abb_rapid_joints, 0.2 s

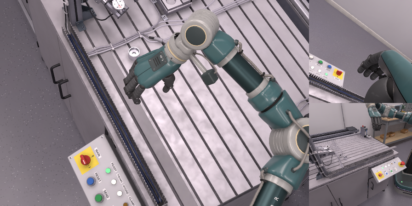R joints 58 109 -38 83 129 -91 -53, 325 -540 281, 0 0 -100, 78 63 0, 60, tips 14 10 124, 21 84 125, 4 84 125, -12 85 122, -27 87 110. Torso joints 579. Camera 215 21 1366, 8 -44 -89, -95 -29 6
MoveAbsJ [58.2,109.3,-38.4,82.7,129.0,-91.0,-53.1], vmax, fine, tool0;
g_MoveTo 59.6;
Set_thumb [14.5,9.6,124.2];
Set_index [21.0,83.9,125.4];
Set_middle [4.0,84.3,125.1];
Set_ring [-12.4,85.0,121.7];
Set_little [-27.1,87.0,109.6];
Set_torso [578.9];

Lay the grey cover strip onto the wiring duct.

MoveAbsJ [59.6,110.4,-42.2,84.1,129.8,-88.9,-54.6], vmax, fine, tool0;
g_MoveTo 59.7;
Set_thumb [14.6,9.3,124.2];
Set_index [21.0,84.2,125.4];
Set_middle [4.0,84.6,124.8];
Set_ring [-12.5,84.8,121.7];
Set_little [-27.0,87.0,109.6];
